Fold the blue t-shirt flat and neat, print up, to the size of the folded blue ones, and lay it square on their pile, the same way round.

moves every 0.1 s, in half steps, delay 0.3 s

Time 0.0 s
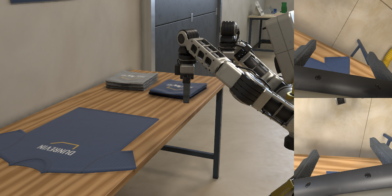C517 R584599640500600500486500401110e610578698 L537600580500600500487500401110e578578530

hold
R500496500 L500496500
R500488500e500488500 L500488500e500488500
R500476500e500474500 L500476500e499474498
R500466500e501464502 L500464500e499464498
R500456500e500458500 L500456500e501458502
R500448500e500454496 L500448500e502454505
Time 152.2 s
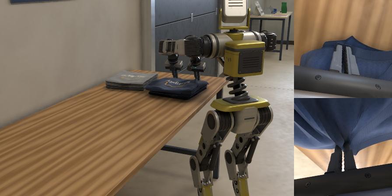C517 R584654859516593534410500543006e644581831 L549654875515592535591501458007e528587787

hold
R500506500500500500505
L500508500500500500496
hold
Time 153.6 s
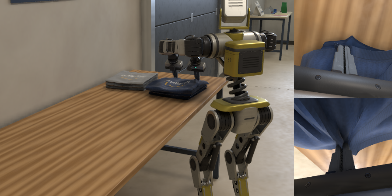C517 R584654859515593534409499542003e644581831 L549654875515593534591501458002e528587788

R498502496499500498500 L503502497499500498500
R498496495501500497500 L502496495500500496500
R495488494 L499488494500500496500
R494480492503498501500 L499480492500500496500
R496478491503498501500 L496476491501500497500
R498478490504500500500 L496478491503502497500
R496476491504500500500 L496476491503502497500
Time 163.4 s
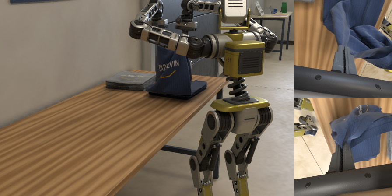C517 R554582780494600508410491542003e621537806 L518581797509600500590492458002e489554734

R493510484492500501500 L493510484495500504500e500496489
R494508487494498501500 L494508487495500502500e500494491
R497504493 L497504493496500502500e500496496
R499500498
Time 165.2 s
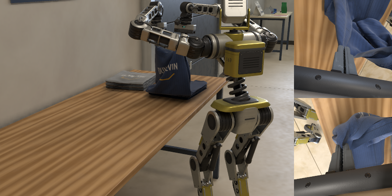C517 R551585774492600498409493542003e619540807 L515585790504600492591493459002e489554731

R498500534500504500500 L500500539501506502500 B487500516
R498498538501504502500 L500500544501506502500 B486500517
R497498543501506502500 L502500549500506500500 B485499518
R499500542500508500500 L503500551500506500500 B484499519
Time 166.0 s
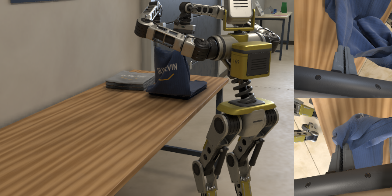C517 R550585772492600498409493540003e619542802 L513585787504600491592493461002e497552725

R503500540500506500500 L506500548501508502500 B487500515
R504500533500506500500 L506500543500506500500 B489500513
R505500531500506500500 L508500538500506500500e522490534 B491500511
R503500527500506500500 L508500533 B493500509
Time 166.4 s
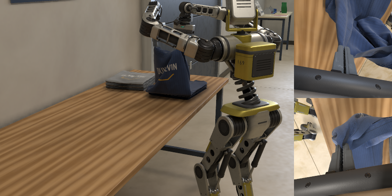C517 R549585772492600498409493540003e620543799 L513585787504600492592493460002e503550723

R505498520 L507500525501504502500 B495500506
R506498513500502500500 L506502519 B498500503
R506500508500502500500 L508500512500504500500
R506502504500502500500 L508500507 B500500502
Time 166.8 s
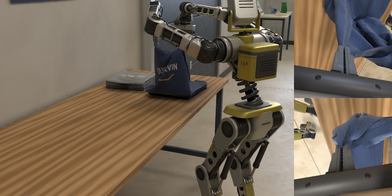C517 R550585772492600498409493541003e621544797 L514585788504600492591493460002e509549723

R505500502500502500500 L506500504 B500500503
R504500500500502500500 L505498502 B501500504
R505500502 L506498504502502499500 B502500505
R505500502500502500500 L507500506 B502500507
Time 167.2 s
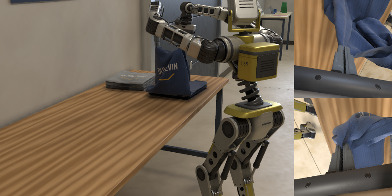C517 R551585773492600498409493542003e622544798 L515585790504600491591493458002e511549725

R507500501 L508500503500502500500 B502500509
R509498500500502500500 L511500504 B502500510
R510498502500504500500 L512500508500504500500 B503500511
R512500503500504500500 L515500509 B504500512
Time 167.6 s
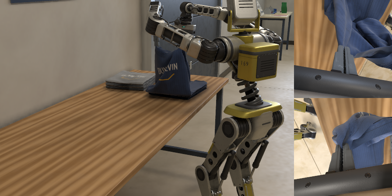C517 R551585773492600498409493542003e621544800 L515585790504600492591493459002e511549724

R513500505500504500500 L516500510500504500500 B504500513
R514500507498504501500 L518500511500506500500 B504500515
R516500506498506501500 L519500513500506500500 B504500516
R519500507500506500500 L521500512500506500500 B504500517
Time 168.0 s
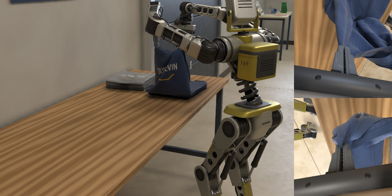C517 R550585772492600499409493541003e619544802 L514585788504600492591493460002e511549723

R520500506500506500500 L522500514500506500500 B504500518
R521498508500506500500 L524500515501506502500 B505500519
R522498510499506498500 L526500519501506502500 B506500520
R523500512499508498500 L527500521500506500500 B506500520
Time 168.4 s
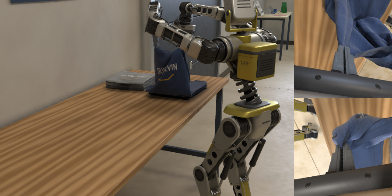C517 R550585772492600498409493540003e617544806 L513585787504600492591493460002e511549722

R522500510500508500500 L527500521500508500500 B506500521
R525500511500508500500e524490513 L529500520500508500500 B506500522
R525500511500508500500 L530500522500508500500 B506500523
R525500513500508500500 L530500524500508500500 B506500523
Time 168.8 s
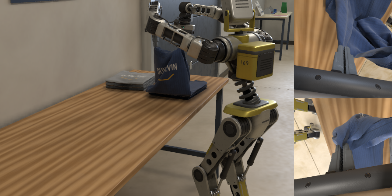C517 R549585771492600498408494540003e614543810 L513585787504600492592493461002e511548721

R527500512500508500500 L532500523500510500500 B506500524
R527498512500508500500 L533500525500510500500 B506500524
R527500512500510500500 L533500525500508500500 B506500524
R528500514500510500500 L533500525500508500500 B507500525
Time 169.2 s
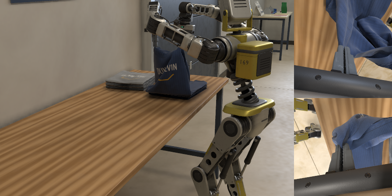C517 R549585771492600498408493539003e611542815 L513585786504600492592493462002e512548721

R528500514500510500500 L534500526500510500500 B507501525
R528500514500510500500 L534500526500510500500 B507501525
R528500514500510500500 L534500526500510500500 B506500525
R531498515499508498500 L536500527500510500500 B506500525
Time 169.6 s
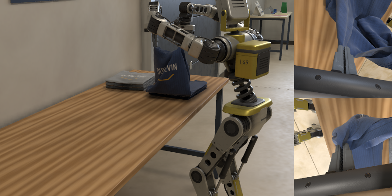C517 R549585771492600498408493539003e606541820 L513585786504600492592493462002e513547720

R532498517499508498500 L536500527500510500500 B506500524
R529500516500510500500 L534500526500510500500 B507500524
R528500514500510500500 L532500527500510500500 B507500524
R528500514500510500500 L532500527500508500500 B506500523
